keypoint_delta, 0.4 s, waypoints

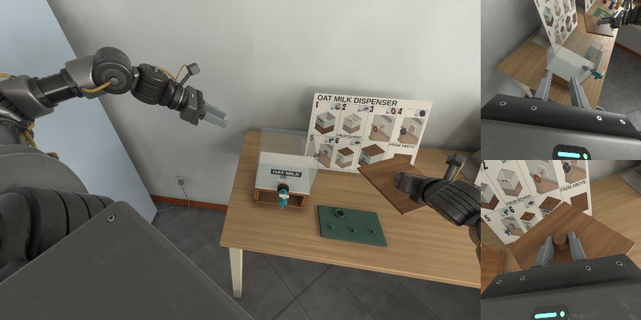R 501 483 409, 24 55 80, 96 0 -29, 29. L -54 349 521, 80 58 15, 18 0 -98, 34. Base. Camera 653, 0 71 71, 100 0 0

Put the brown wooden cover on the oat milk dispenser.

R424404521432500489378500525 L500500500499500500499500500 B500500500
